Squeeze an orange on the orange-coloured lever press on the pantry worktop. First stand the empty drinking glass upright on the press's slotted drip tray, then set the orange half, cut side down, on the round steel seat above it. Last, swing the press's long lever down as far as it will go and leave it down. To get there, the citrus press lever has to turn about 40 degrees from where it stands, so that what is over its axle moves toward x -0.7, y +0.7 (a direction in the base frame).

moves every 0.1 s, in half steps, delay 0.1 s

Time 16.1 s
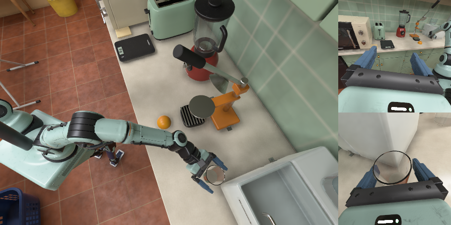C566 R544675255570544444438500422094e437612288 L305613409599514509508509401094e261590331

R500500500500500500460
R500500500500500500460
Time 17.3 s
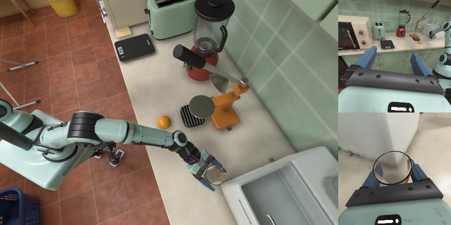C566 R544676255570544444438500422073e437612288 L305613409599514509508509401094e261590331

R486450514499498498500
R468438531499494498500
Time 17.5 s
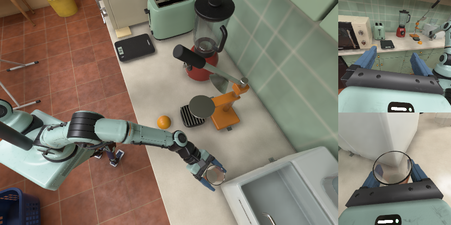C566 R544674255570544444438500422073e436611288 L305613409599514509508509401094e261590331

R442448557500490500500
R423468580500486500500
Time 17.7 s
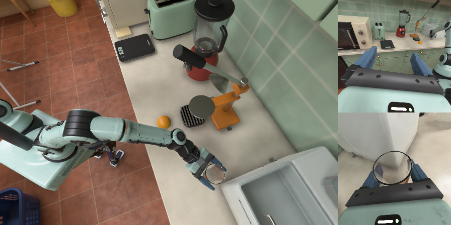C566 R541669258571544445439500421073e432606290 L305613409599514509508509401094e261590331

R412486599500484500500
R411496612500482500500
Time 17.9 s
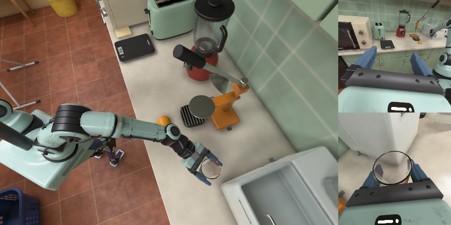C566 R535666264573544448442500418073e427601292 L305613409599514509508509401094e261590331

R416500620500480500500
R426500628500480500500
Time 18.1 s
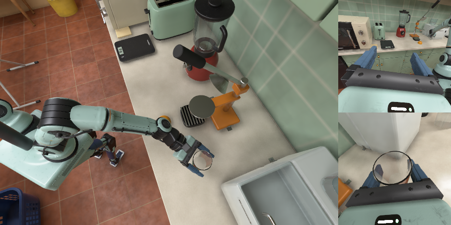C566 R529666272576544452446500416073e422597293 L305613409599514509508509401094e261590331

R435502634500480500500
R446502639500480500500
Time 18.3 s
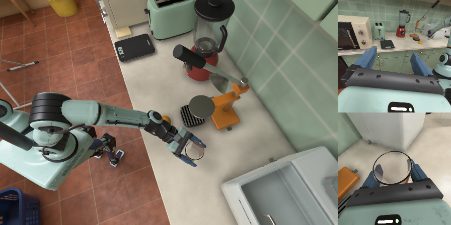C566 R523666282578544456451500413073e418595295 L305613409599514509508509401094e261590331

R456502644501480502500
R467500646500480500500
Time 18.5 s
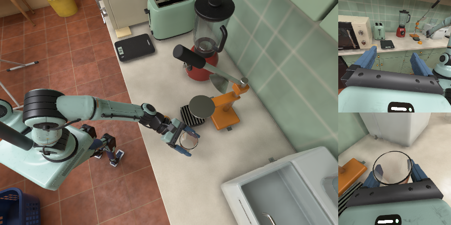C566 R519666292580544460455500411073e416594296 L305613409599514509508509401094e261590331

R477500647500480500500
R485500644500482500500
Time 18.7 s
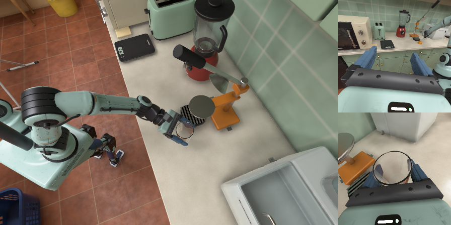C566 R517666304582544464460500408073e417594297 L305613409599514509508509401094e261590331

R493500631500484500500
R498500614500486500500
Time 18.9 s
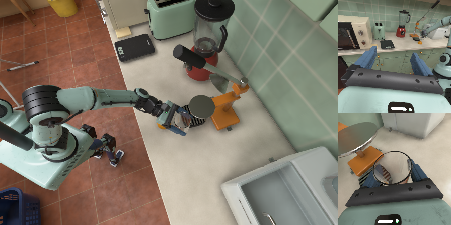C566 R516666314584544468465500406073e418595299 L305613409599514509508509401094e261590331

R501500585500488500500
R502500561
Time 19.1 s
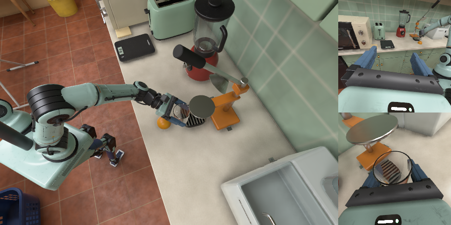C566 R516666323585544471468500405073e421597300 L305613409599514509508509401094e261590331

R502500535
R500500519
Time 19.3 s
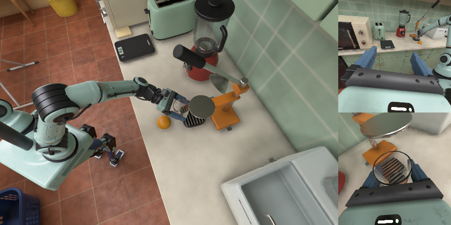C566 R516666328586544473470500405073e422598301 L305613409599514509508509401094e261590331

R500500507500498500500
hold
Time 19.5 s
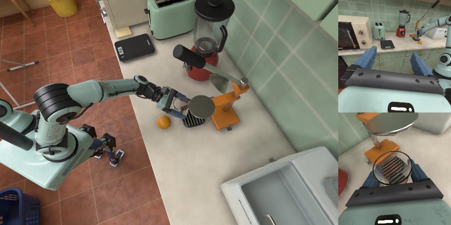C566 R516667329586544473470500404073e422598301 L305613409599514509508509401094e261590331

hold
hold
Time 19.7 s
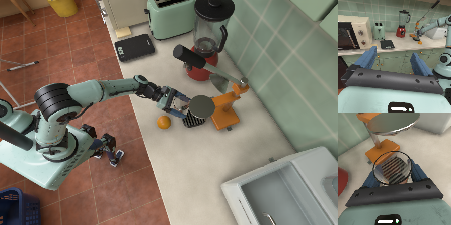C566 R516667329586544474471500404073e422598301 L305613409599514509508509401094e261590331

R514498496
R528500491
R549500484e527518494
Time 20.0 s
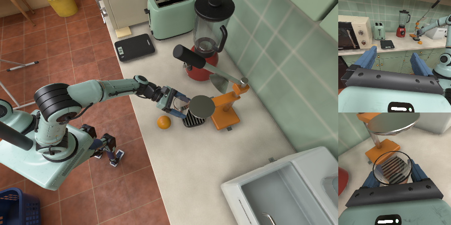C566 R516667329586544474471500404073e422598301 L305613409599514509508509401094e261590331

R564502481
R574504478
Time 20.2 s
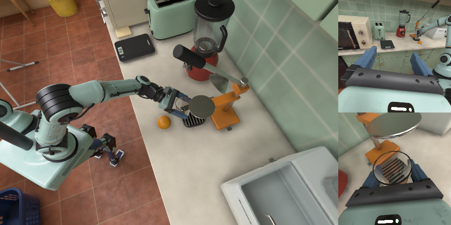C566 R520667328586544474471500404073e425600301 L305613409599514509508509401094e261590331

R574506478
R556512482
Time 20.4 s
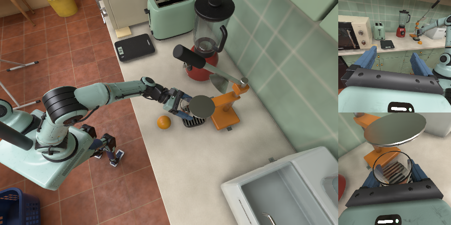C566 R526667326586544474471500404073e428602301 L305613409599514509508509401094e261590331

R536516488
R517514496
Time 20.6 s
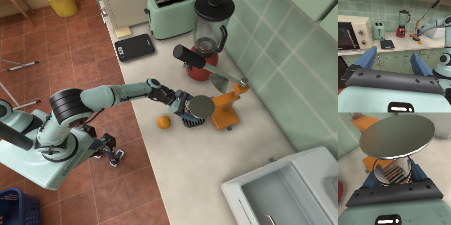C566 R531668325586544474471500404073e430604301 L305613409599514509508509401094e261590331

R508512497500500500521
hold
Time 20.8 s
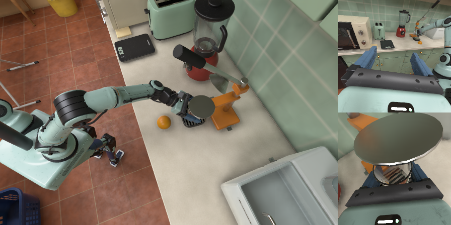C566 R532669324586544474471500404073e431605301 L305613409599514509508509401094e261590331

R500504500
R500502500
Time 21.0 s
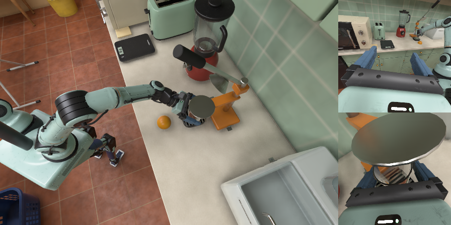C566 R532670324586544474471500404094e431605301 L305613409599514509508509401094e261590331

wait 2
R486498504
R468498509
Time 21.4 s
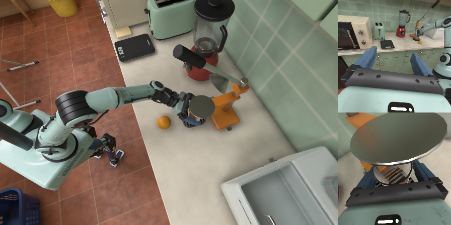C566 R532670324586544474471500404094e431605301 L305613409599514509508509401094e261590331

R438494519
R412492527
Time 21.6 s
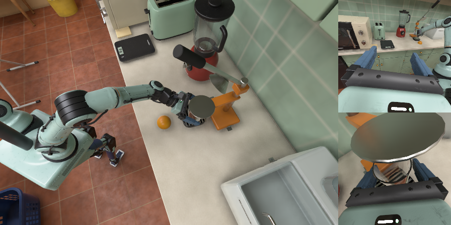C566 R530670325586544474471500404094e429603301 L305613409599514509508509401094e261590331

R392490533
R380490532501500502500
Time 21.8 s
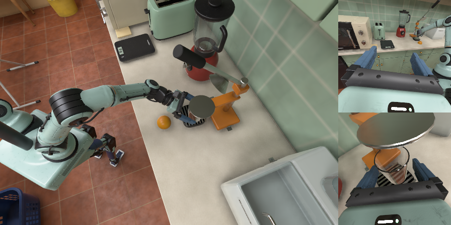C566 R523669327586544474471500404094e425600301 L305613409599514509508509401094e261590331

R370490524502500506500
R362492509503500512500
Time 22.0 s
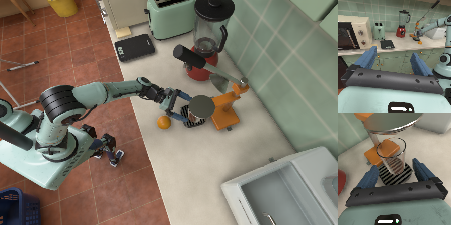C566 R514668330586544474471500404094e421597301 L305613409599514509508509401094e261590331

R354494493505500523500
R351496478507500529500
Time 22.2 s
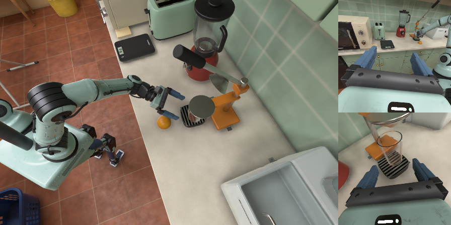C566 R503667331585547475472500404094e414592300 L305613409599514509508509401094e261590331

R360496473508500531500
R375498470509500528500
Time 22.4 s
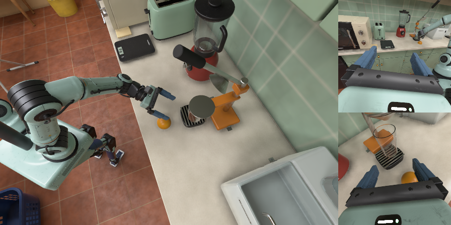C566 R492667329581554476472500404094e405588298 L305613409599514509508509401094e261590331

R405500476508500523500
R434500484505500518500
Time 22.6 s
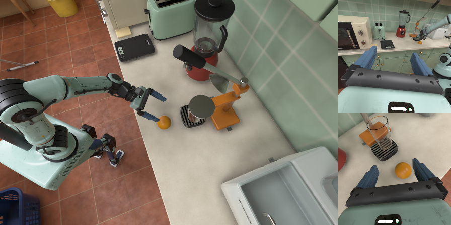C566 R483667327577559477472500404094e397585295 L305613409599514509508509401094e261590331

R462500489
R479500494
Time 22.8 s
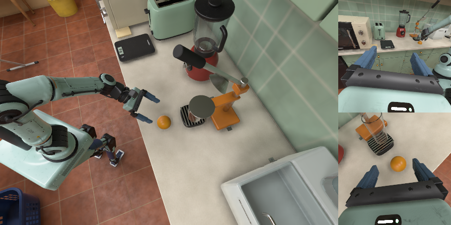C566 R478667326574563479472500404094e393584294 L305613409599514509508509401094e261590331

hold
hold
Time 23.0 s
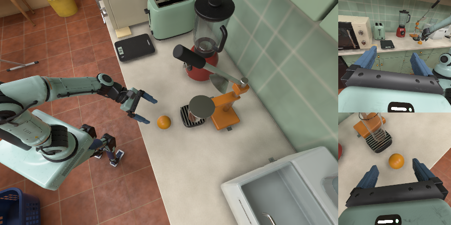C566 R476667325573564479472500404094e392584294 L305613409599514509508509401094e261590331

hold
hold
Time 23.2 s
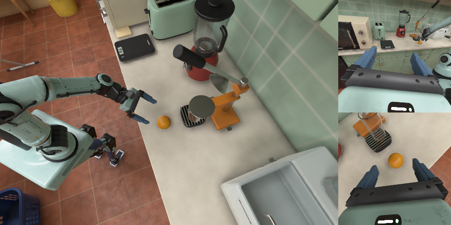C566 R476667325573565479472500404094e392584294 L305613409599514509508509401094e261590331

R508508497
R516518495
R531536489
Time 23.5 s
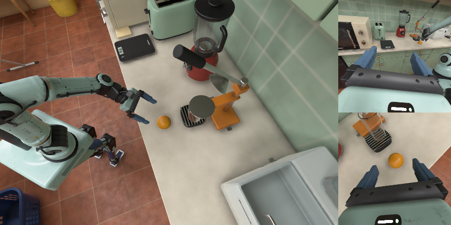C566 R477668325573565479472500404094e393584294 L305613409599514509508509401094e261590331

R546550486
R557562481
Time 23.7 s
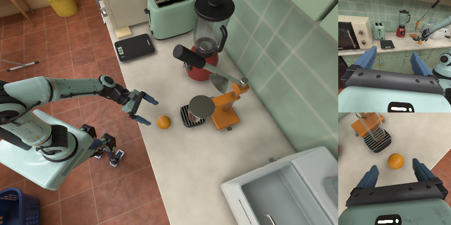C566 R479671324573565478472500404094e396585295 L305613409599514509508509401094e261590331

R560566482
R556564482
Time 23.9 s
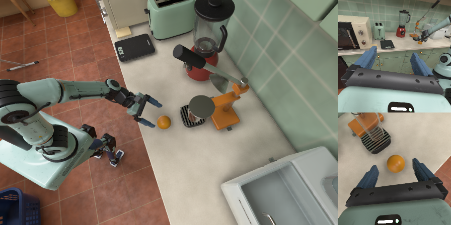C566 R484676323573565478472500404094e402587297 L305613409599514509508509401094e261590331

R546556486
R534542490
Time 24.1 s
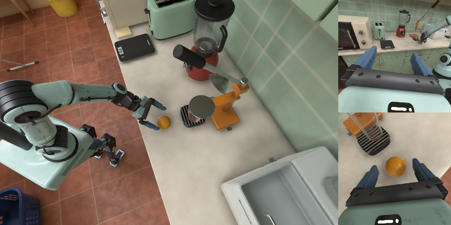C566 R488680322573565478472500404094e407589297 L305613409599514509508509401094e261590331

R523528492
R514518496
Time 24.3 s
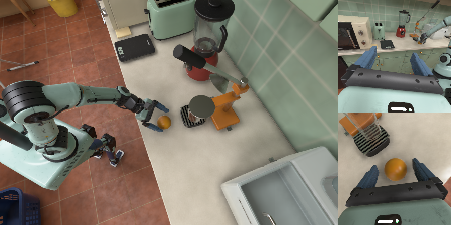C566 R490683321573565478472500404094e410590298 L305613409599514509508509401094e261590331

hold
R504504499
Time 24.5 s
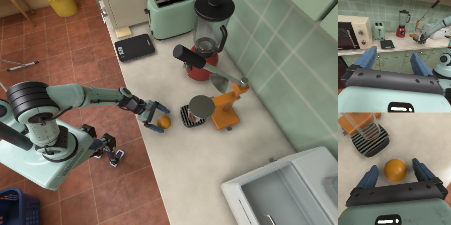C566 R491684321573565478472500404094e412591298 L305613409599514509508509401094e261590331

hold
hold
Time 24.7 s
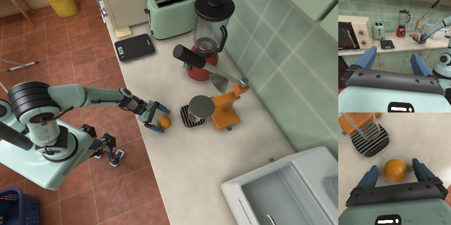C566 R491684321573565478472500404094e412591298 L305613409599514509508509401094e261590331

R500500500500500500460
R500500500500500500460
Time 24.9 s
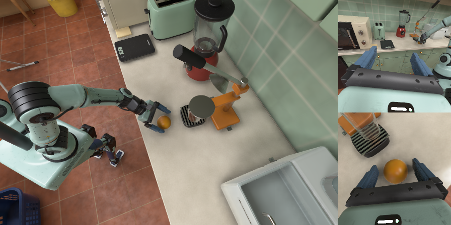C566 R491684320573565478472500404079e412591298 L305613409599514509508509401094e261590331

R500500500500500500460
R500500500500500500490
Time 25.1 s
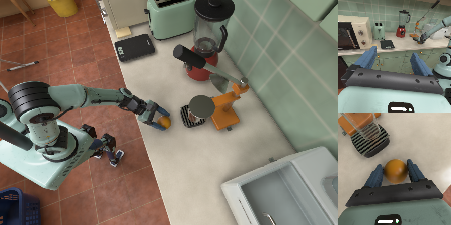C566 R491684320573565478472500404065e412591298 L305613409599514509508509401094e261590331

R500500500500500500490
R500500500500500500490
R500500500500500500490
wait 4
R500484500
R500466500
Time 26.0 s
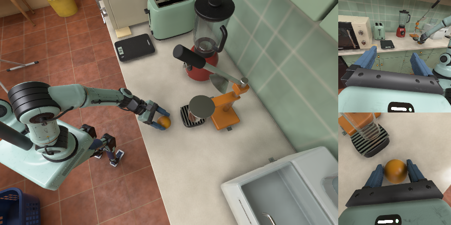C566 R491684320573565478472500404064e412591298 L305613409599514509508509401094e261590331

R500434500
R498408501
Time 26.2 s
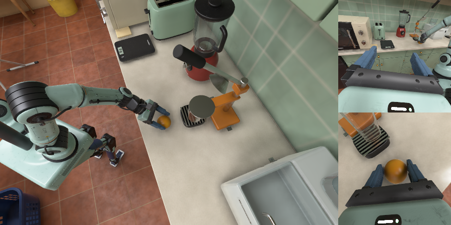C566 R492681320573565479472500404064e409590298 L305613409599514509508509401094e261590331

R499380498
R500364500e412470486
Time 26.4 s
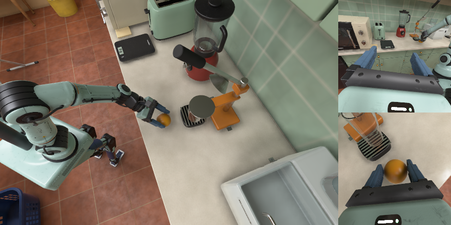C566 R491673320573565478472500404064e403587296 L305613409599514509508509401094e261590331

R512354504
R525354510
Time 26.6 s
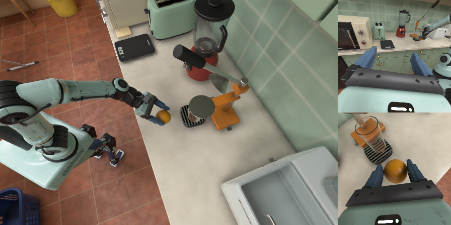C566 R492662320573565478472500404064e397585295 L305613409599514509508509401094e261590331

R551362519
R570374526
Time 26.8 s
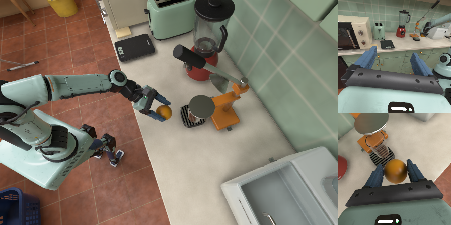C566 R495651321573565478472500404064e394585295 L305613409599514509508509401094e261590331

R585398530
R585422530
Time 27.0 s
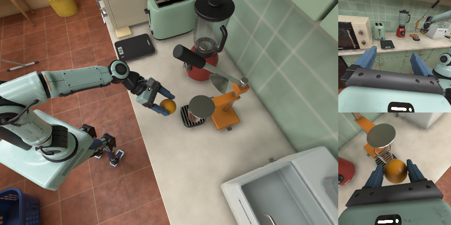C566 R501642324573565478472500404064e398586295 L305613409599514509508509401094e261590331

R570450526
R551468519
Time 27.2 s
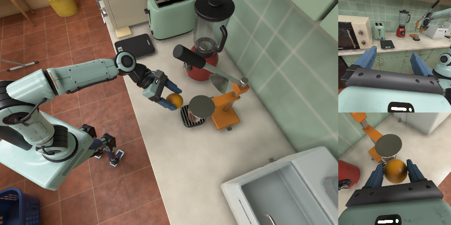C566 R507637326573565478472500404064e403587296 L305613409599514509508509401094e261590331

R531482511
R518490505
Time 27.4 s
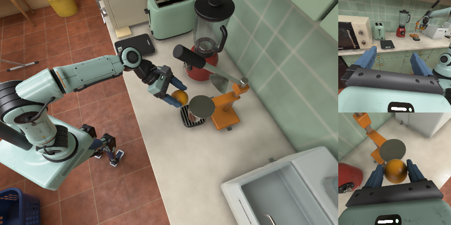C566 R510635327573565478472500404064e406589297 L305613409599514509508509401094e261590331

hold
hold
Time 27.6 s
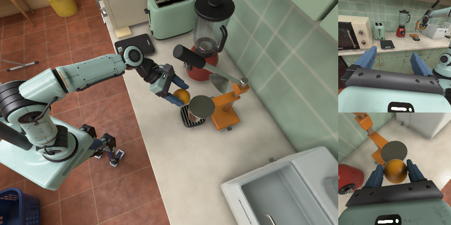C566 R511635327573565479472500404064e407589297 L305613409599514509508509401094e261590331

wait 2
R511502498
R523504495
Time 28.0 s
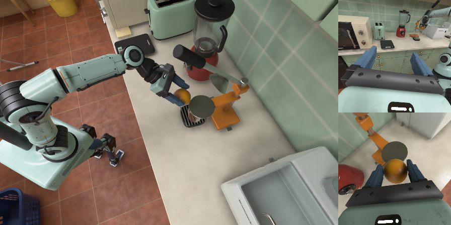C566 R511635327573565479472500404064e407589297 L305613409599514509508509401094e261590331

R544508487
R562512481
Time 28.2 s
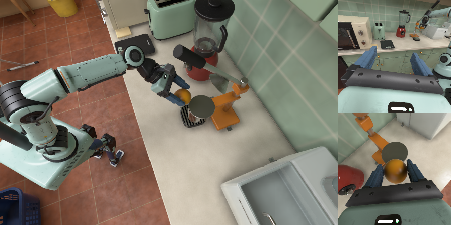C566 R513635327573565479472500404064e409590298 L305613409599514509508509401094e261590331

R576514476
R580516476
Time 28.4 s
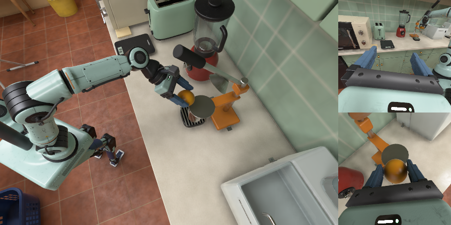C566 R518636325573565478472500404064e413592298 L305613409599514509508509401094e261590331

R578520477
R568524479
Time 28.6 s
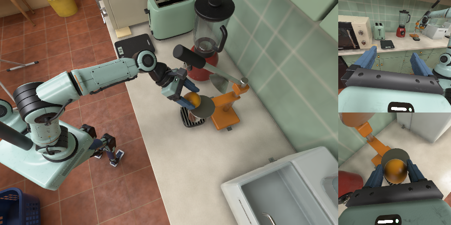C566 R524637323573565478472500404064e417594299 L305613409599514509508509401094e261590331

R549524487
R529522493
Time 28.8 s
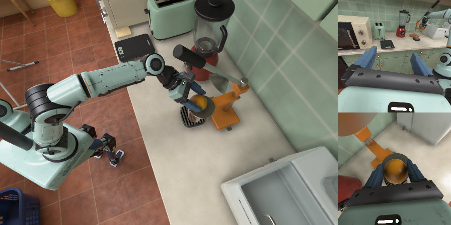C566 R529639322573565478472500404064e421597300 L305613409599514509508509401094e261590331

R514516496
R505512497500500500530
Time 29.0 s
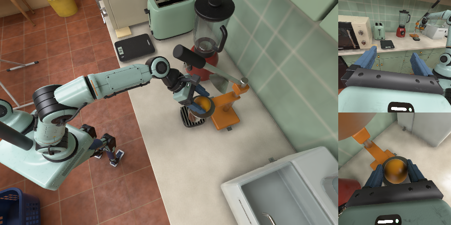C566 R531641321573565479472500404064e422598300 L305613409599514509508509401094e261590331

hold
hold
